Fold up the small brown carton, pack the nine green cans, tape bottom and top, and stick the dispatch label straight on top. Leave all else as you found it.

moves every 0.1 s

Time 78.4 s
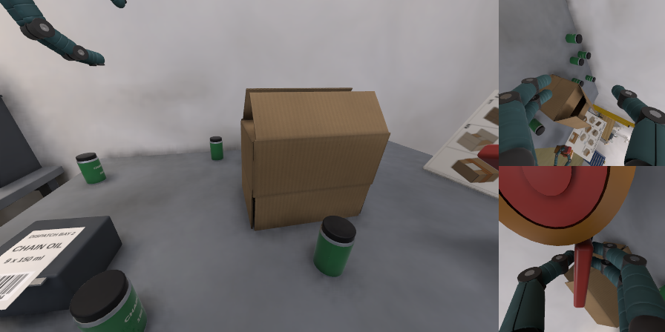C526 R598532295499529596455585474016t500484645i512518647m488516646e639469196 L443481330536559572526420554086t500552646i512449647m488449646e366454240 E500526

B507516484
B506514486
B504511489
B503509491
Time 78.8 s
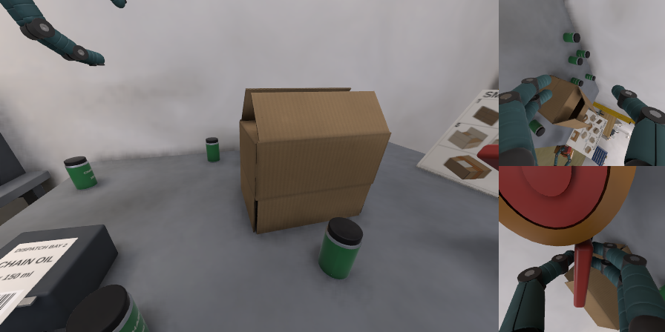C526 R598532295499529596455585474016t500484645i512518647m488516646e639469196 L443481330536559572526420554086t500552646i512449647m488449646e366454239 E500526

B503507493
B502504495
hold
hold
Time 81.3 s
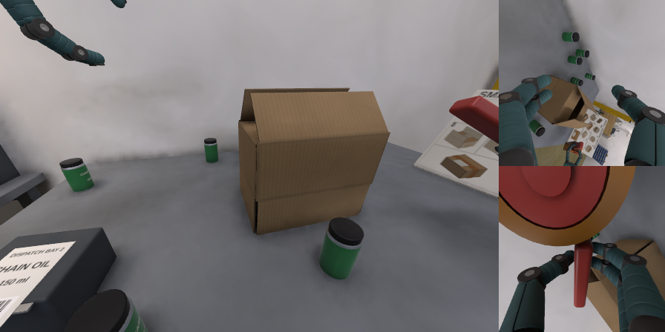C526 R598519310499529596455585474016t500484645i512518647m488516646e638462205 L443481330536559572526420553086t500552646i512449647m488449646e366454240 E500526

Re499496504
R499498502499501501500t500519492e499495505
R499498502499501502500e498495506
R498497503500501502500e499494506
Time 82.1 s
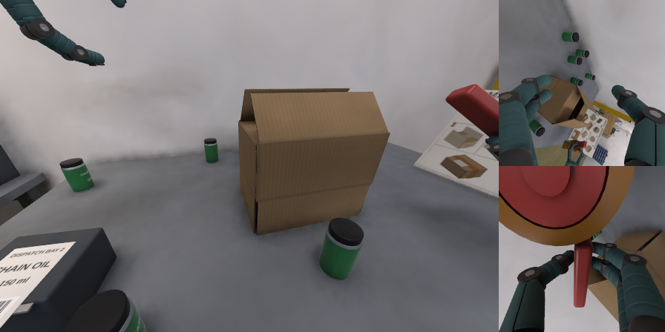C526 R597518313499531595444579474016t500483645i512518646m488516646e637459209 L443481330536560572526420554086t500552646i512449647m488449646e366454240 E500526

R499495506499502508500e498491507
R499492507499503510500e498490506
R500493506499503513500e497491505
R501491507499504516500e497488504
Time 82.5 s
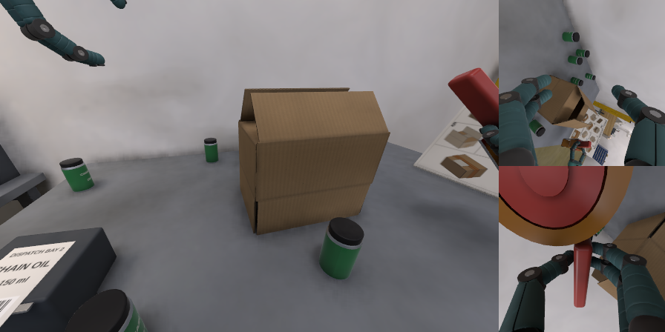C526 R596515316497531595429567476016t500483645i512518646m488516646e637456212 L443481330536559572526420554086t500552646i512449647m488449646e366454240 E500526

R502490508499504519500e497487503
R502490507499504522500e497488501
R503489506500504522500e498490499
R504491504500504522500e498492499
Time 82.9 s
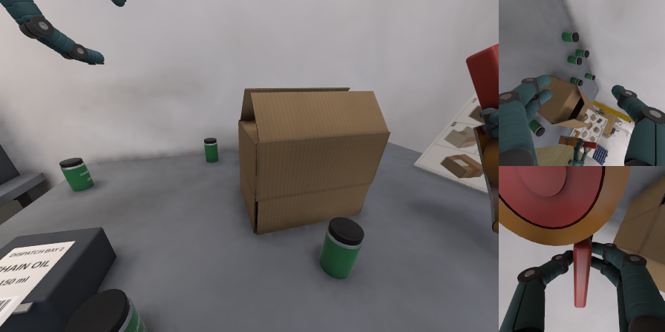C526 R597510319493530595410539481016t500483645i512517646m488516646e635451212 L443480330536559572526420553086t500552646i512449647m488449646e366454240 E500526

R504491504500504522500e498493499
R504492503501504522500e499494499
R504492503501503521500
R504492503501503521500
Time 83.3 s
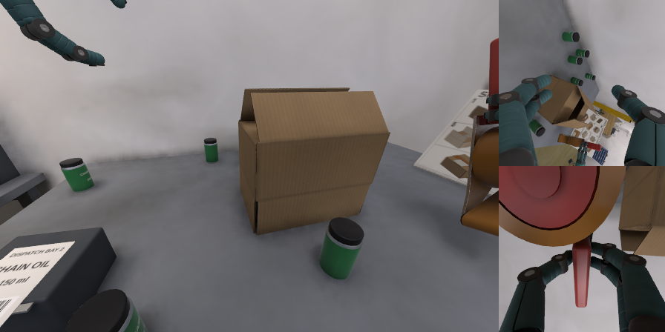C526 R599508321489526596402511485016t500483645i512517646m488515646e635449212 L443481330536559572526420554086t500552646i512449647m488449646e366454240 E500526

R504491502501504522500
R505491502502504522500
R506491502502503521500
R506492501502503521500
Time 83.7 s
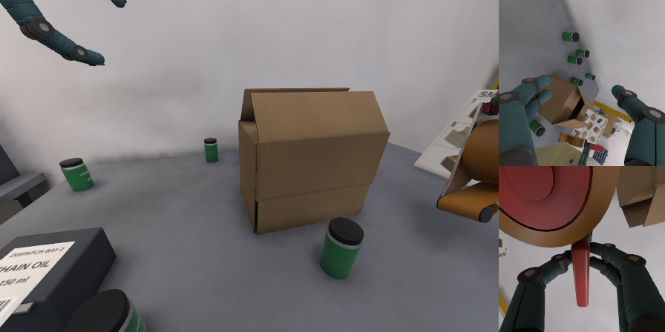C526 R601503322486518597404475491016t500482646i512516646m488515646e635448211 L443481330536559572526420553086t500552646i512449647m488449646e366454240 E500526

R506491501503503522500
R507490501503503522500t500522490i500480490m500486495
R507490501503502521500
R508489500503502520500e501501498
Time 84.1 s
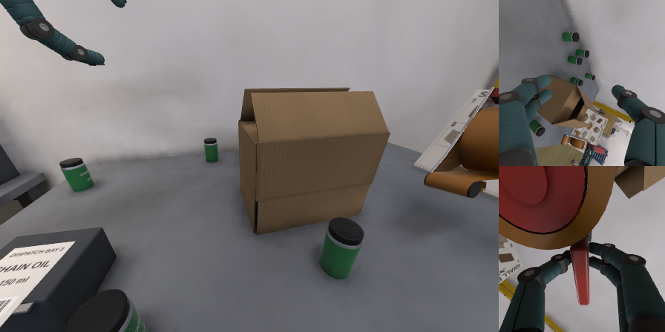C526 R604499322485508599416446492016t500482646i512515645m488515646e635447211 L443481330536559572526420554086t500552646i512449647m488449646e366454240 E500526

R508490500502502518500e501501497
R507490499502501516500e499497499
R507494498502500513500e498496500
R507493499502500511500e498495500
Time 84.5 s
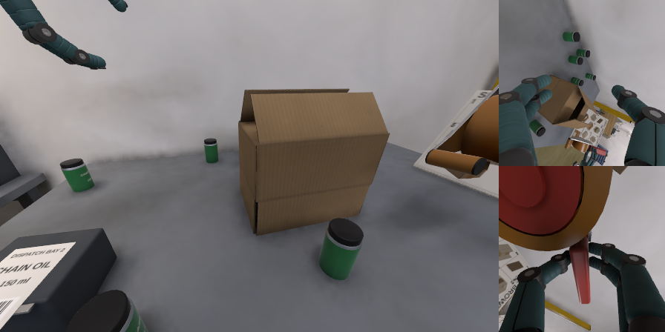C526 R607497322485502599428431491016t500482646i512515645m488515646e634447210 L443482330536560572526420554086t500552646i512449647m488449646e366455240 E500526

R506492499502500509500e498496498
R505495498501500508500i500482492e499498498
R504495498501500506500e499498498
R503495499501500505500e499498498
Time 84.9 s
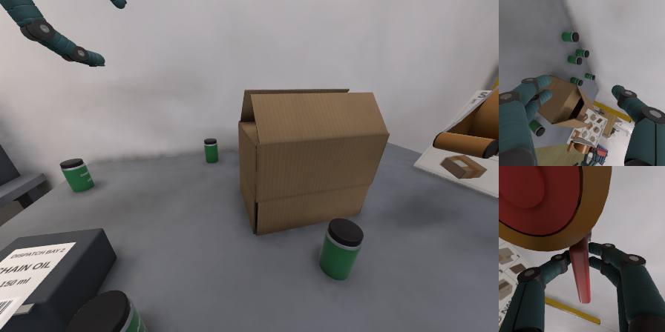C526 R610494321485498599438423489016t500482646i512515645m488515646e634446209 L443481330536559572526420553086t500552646i512449647m488449646e366454240 E500526

R503497499500500504500e500500498
R502497499500499503500e500499498
R501498499500499502500e499499499
R500501499500500502500e500501500
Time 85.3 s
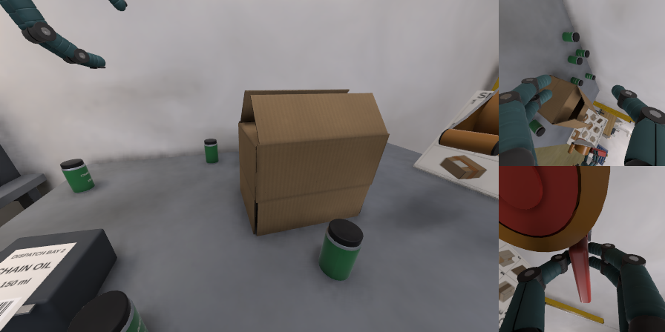C526 R611494321484497599441420488016t500482646i512514645m488515646e634446209 L443482330536560572526420554086t500552646i512449647m488449646e366454240 E500526

R500498500e500500499
Re500500498
Re500501499
Re500501499
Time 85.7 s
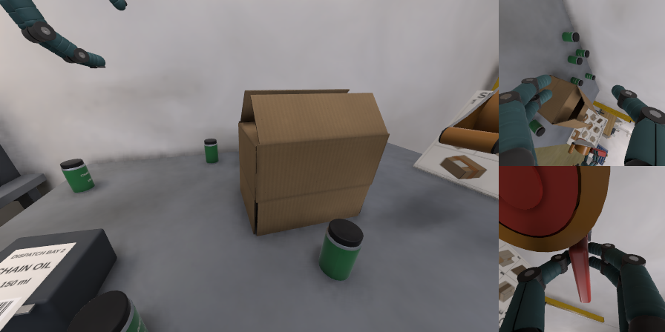C526 R611493321484497599441420488016t500482646i512514645m488515646e634447209 L443481330536559572526420554086t500552646i512449647m488449646e366455240 E500526

hold
hold
R504502506500501499500 L512502502494498498500
R508504514500501498500t500523489i500483493 L525505506488496496500
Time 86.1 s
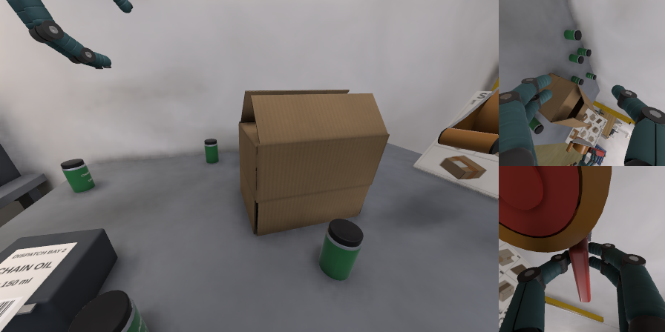C526 R612494323485497599440421488016t500482646i512514645m488515646e635448209 L447482331536563569523422559086t500552646i512449647m488449646e367455243 E500526

R511507523501502496500 L538507510482494494500
R511509528502503496500 L547507512478492492500
R507511530501503497500 L553505512477492492500
R503512531501503497500 L554502511478493493500e550497547
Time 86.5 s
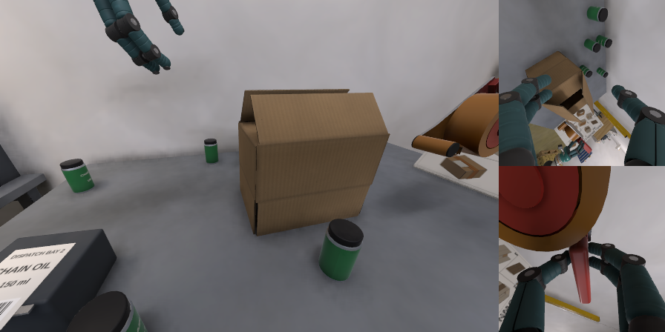C526 R616498333488495599435425489016t500482646i512515645m488515646e636457216 L465485335537577552509441580086t500552646i512449647m488449646e382458264 E500526

R498512531501503499500 L554499511479493493500e552494540
R496511531501503500500 L554497512480493493500
R495511531500503501500 L554498513480493493500
R495508532500503503500 L552497513480492493500
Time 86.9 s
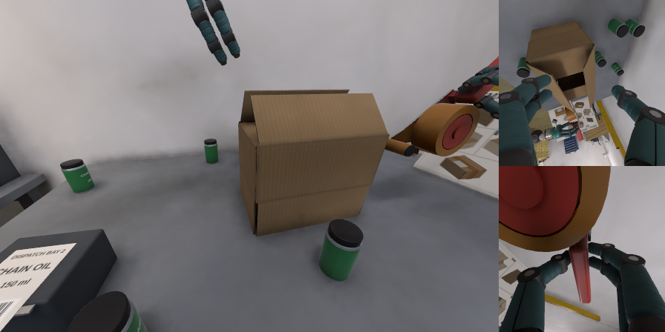C526 R614504349493494600434425491016t500482646i512515645m488515646e635469227 L492484340542587527494473596086t500552646i512449647m488449646e407456280 E500526

R496507533500503504500 L548506511479492493500
R498505532500503504500e490517526 L541517510478492492500
R499503526499502504500 L525525507482493493500
R499501519499502504500 L510525504489495495500
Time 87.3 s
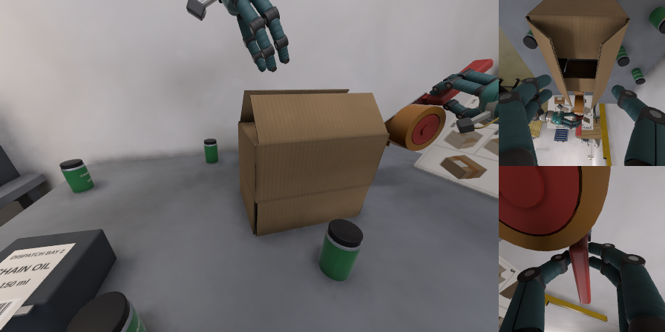C526 R614507362497494600438422493016t500482646i512514645m488515646e631476237 L507492343549587505482504598086t500552646i512449647m488449646e428459286 E500526

R499499510 L502516501495498498500
hold
hold
Ri500484493
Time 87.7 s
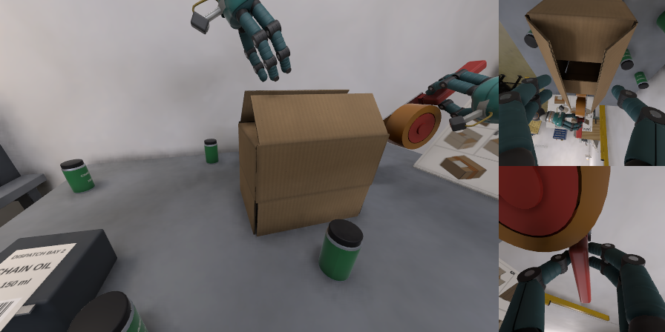C526 R614506364498494600439421494016t500482646i512514645m488515646e630478240 L507495343550587504482506598086t500552646i512449647m488449646e430462287 E500526

L499503500500499500500
R496499502500498500500 L500513497500498500500
R493499504500496500500 L502524493500497500500
R492499503 L502529492500497499500
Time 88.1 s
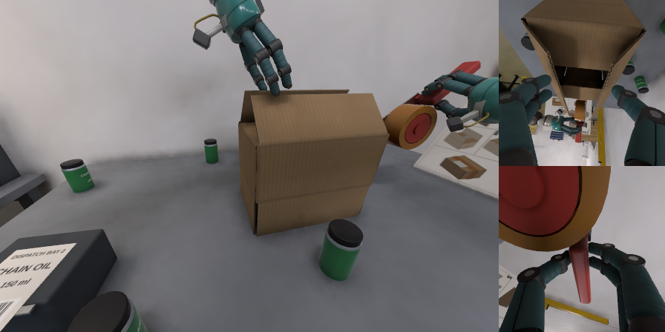C526 R612507365494494600439421492016t500482646i512515645m488515646e630478240 L508502341550587505478507597086t500552646i512449647m488449646e427465287 E500526

R492498501500498501500 L501528495500498499500
R491498500 L500528497500499500500
R492499499 L500529498
R492499498 L500526500
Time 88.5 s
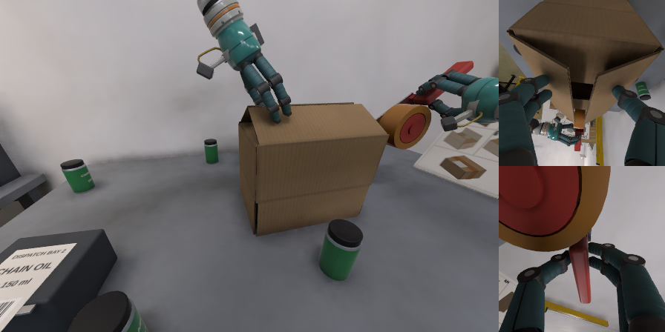C526 R608506365493494600439421491016t500482646i512514645m488515646e630479241 L508512340550586507477506597087t500552645i512447646m488449646e424471286 E500526

R492500498500500501500 L500523500
R495504499499500506500 L499519500t500499500
R499508500497500512500 L499516499i500503501
R501509501496500516500 L499514500
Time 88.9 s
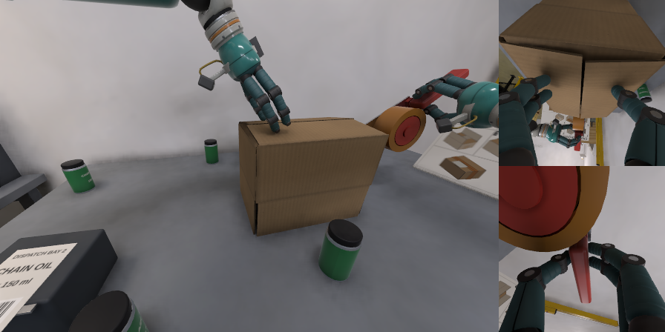C526 R607509364494496600448415493016t500482646i512514645m488515646e630480241 L508516341551586507477506597085t500551645i512449646m488449646e424474286 E500526

R501509501496500517500e500503501 L499512500
R500510501496500517500t500524488i500485494e499503501 L499512499
R499508501496500516500e499503501 Lt500501500
R498504501498500511500i500488495 Lt500502501
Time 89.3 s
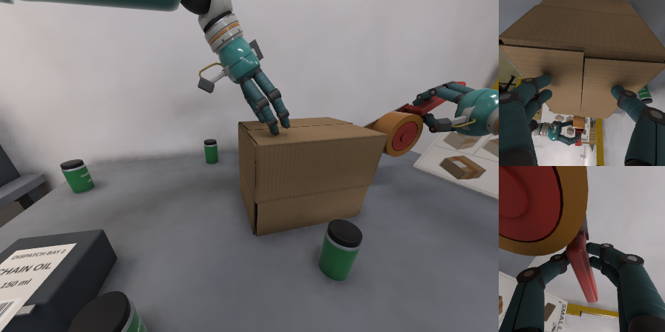C526 R608513364495499600467406498016t500481646i512512645m488516646e629482241 L508517341551586507477506597085t500551645i512450646m488449646e424474286 E500526

hold
hold
Li500500501
L499510500t500502500
R495493500499499503500 L499511500
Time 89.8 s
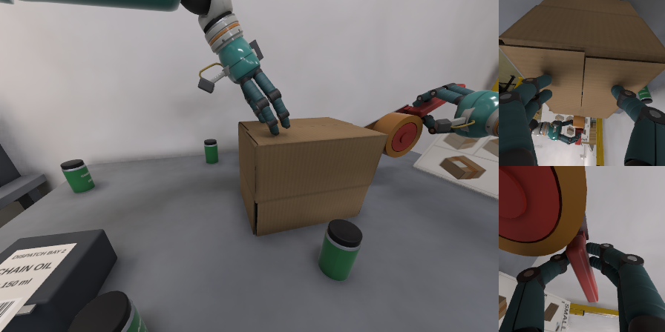C526 R608514364495500600470405498016t500481646i512512645m488516646e629483241 L508517341551586507477506597085t500551646i512450646m488449646e424474286 E500526

R494488500499499504500 L499512500
R494484500499500504500i500490496m500484494 Li500499501
R495485501
R496489501 Lt500503500
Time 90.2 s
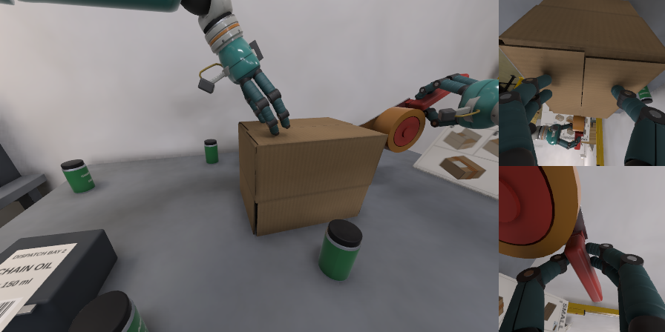C526 R608510364496500600472404499017t500481646i512512644m488518646e630479240 L508517341551586507477506597085t500551646i512450646m488449646e424475286 E500526

hold
Ri500491497m500482494 Li500498501
hold
R496496501500499502500
R496489501501499499500
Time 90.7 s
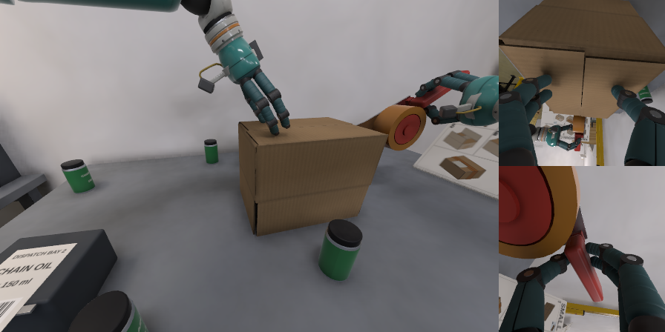C526 R607508364495500600471404499017t500481646i512512645m488518647e630479240 L508517341551586507477506597085t500551646i512450647m488449646e424475286 E500526

R497481501502499497500 Li500497501
R497476501502499495500m500481493
R496474501502499493500 Lt500504500
R492470499503500487500
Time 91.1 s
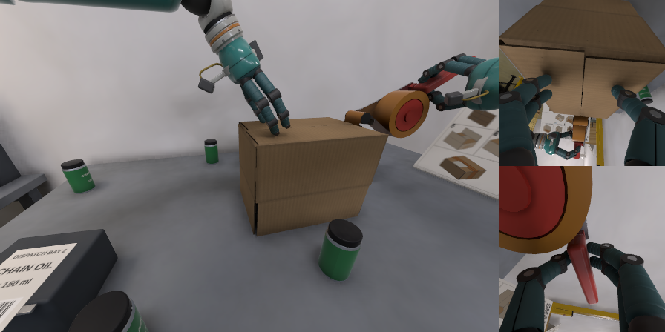C526 R606499364494498600462407495016t500482645i512514645m488517647e631475239 L508517341551586506477506597085t500551646i512450647m488449646e424475286 E500526

R488465498505500481500e501478499
R483463497506500478500e500477500 Li500496501
R480466497505500478500
R474469495505499478500
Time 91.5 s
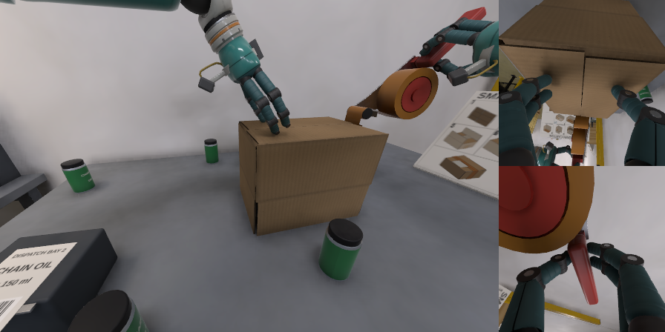C526 R599484362492492599435425489016t500482645i512514646m488517647e631465239 L508517341551586506477506597085t500551646i512450647m488449646e424474287 E500526

R469472494505499478500 Li500495500
R467474493505500479500
R466475493505500479500 Lt500505500
R464479493506499478500
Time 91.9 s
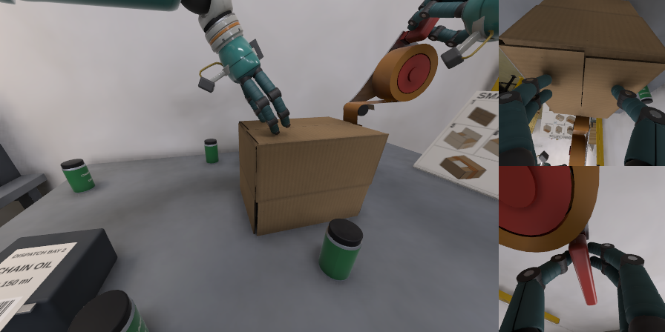C526 R587473359489488599417447484016t500482645i512514646m488517647e630460240 L508517341551586506477506597085t500551646i512450647m488449646e424474287 E500526

R463484493506499478500e494489509
R462489492506500477500 Li500494500
R460492492506500476500i500487495
R459496492505500476500
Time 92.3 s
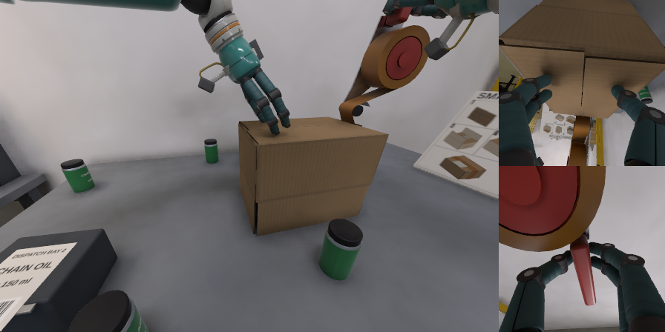C526 R568467355483484597403485481016t500483645i512515646m488517647e627457246 L508517341551586507477506597085t500551646i512450647m488449646e424474287 E500526

R463495492505500477500
R477497495503499486500
R492499499501499495500 Li500493500
Ri500485494m500481492 Lt500506499
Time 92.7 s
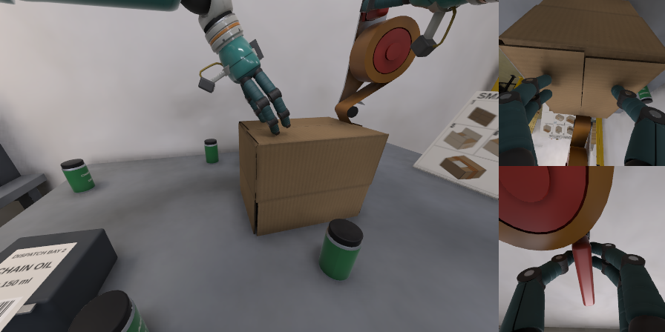C526 R557465352479484596402507480016t500484644i512516646m488518647e624456249 L508517341551586507477506597085t500551646i512450647m488449646e424474286 E500526

hold
hold
hold
R500500502 Lt500504500
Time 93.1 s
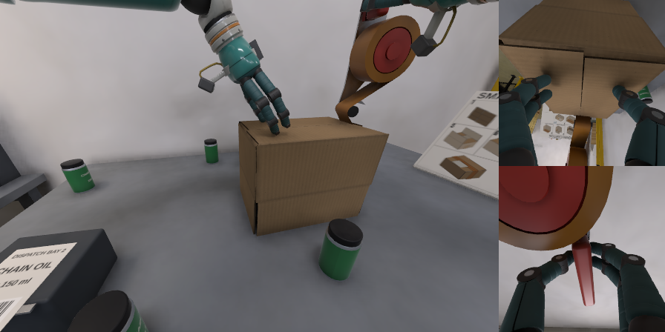C526 R557465353479483596402507480016t500484644i512516646m488518647e624456249 L508517341551586506477506597087t500553645i512449646m488449646e424474286 E500526

hold
Li500493500
hold
hold
R506502502498495500500 Lt500503500
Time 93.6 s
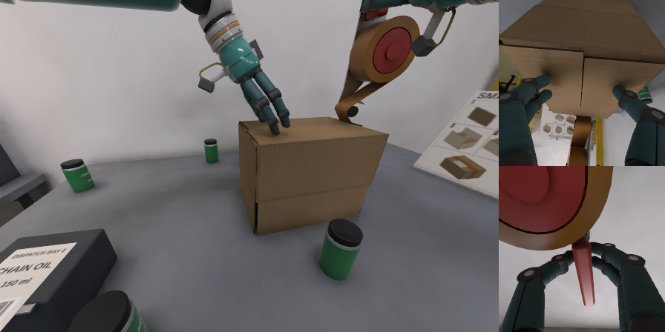C526 R557465353479483596402507480016t500484644i512516646m488518647e624456249 L508517341551586507477506597087t500553645i512449646m488449646e424474286 E500526

R511505502496491500500 L499513499t500503501
R510507501496492500500
R504508501498495499500t500521490i500484493m500480491 L500514499t500503501
R500509501500498497500
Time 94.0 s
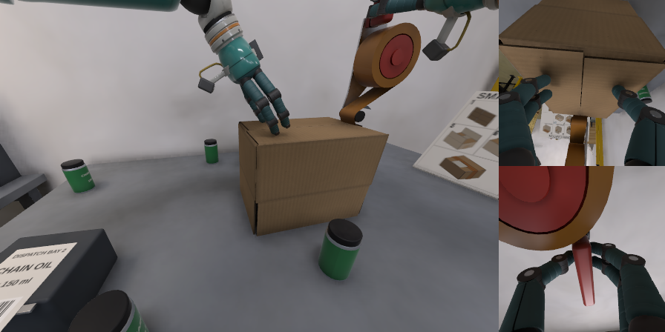C526 R560468353470488594405505470016t500484644i512516646m488518647e627456245 L508517341551586507477506597087t500553646i512449646m488449646e424474287 E500526

R498508501
R499505501500500498500 Li500494501
Lt500503500
hold
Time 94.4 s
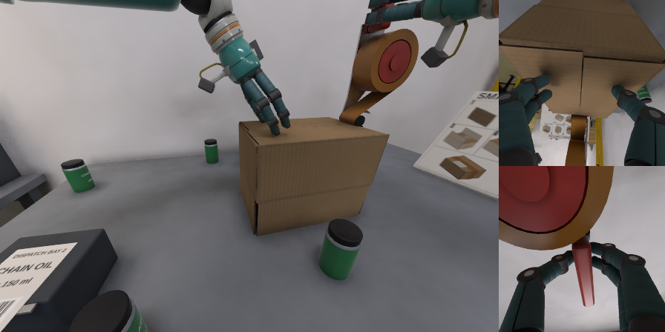C526 R560470353468488594405508469016t500484644i512516646m488517647e627457245 L508517341551586507477506597086t500552646i512448647m488449646e424475287 E500526

hold
R499503501 L500514500i500495500
R498503501500501499500
hold
R499503501499500499500 Li500496500
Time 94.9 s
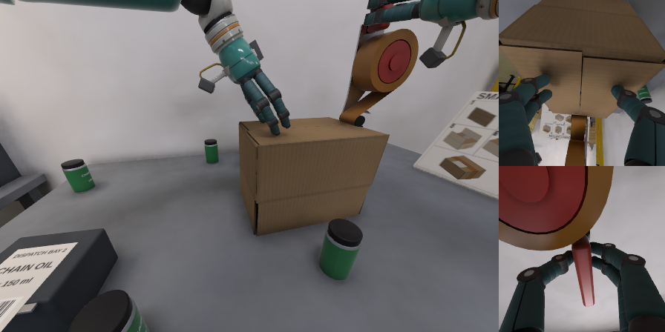C526 R559470353469488594405509470016t500484644i512516646m488517647e627457246 L508517341551586507477506597086t500551646i512448647m488449646e424475287 E500526

Lt500504499
hold
R499503501
R490504498 Lt500504500i500497501
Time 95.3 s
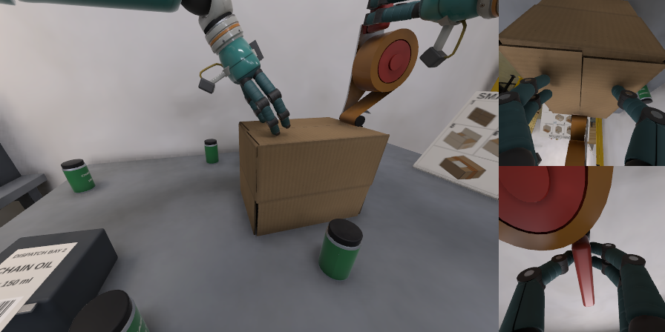C526 R559470353469489594405509470016t500484644i512516646m488517647e627457246 L508517341551586507477506597086t500552645i512448646m488449646e424475287 E500526

R479504495e494498510
R473504494e491497514
R472504494e490499515 L499511500t500504500
R475503495t500521491i500486495m500478491 L499500500
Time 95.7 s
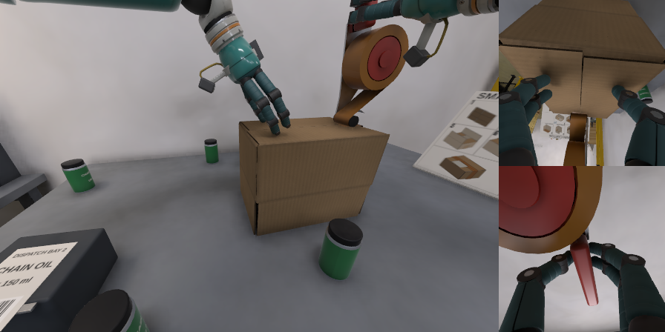C526 R549470350469488594405509470016t500483644i512515646m488518647e623456251 L508517341551586506477506597087t500552645i512448647m488449646e424474287 E500526

R479503496 L499484500i500497500
R483503496 L499461501t500503501i500499500
R486503495 L499444500t500498500i500503499
R488504496 L495440499500499499500t500497500
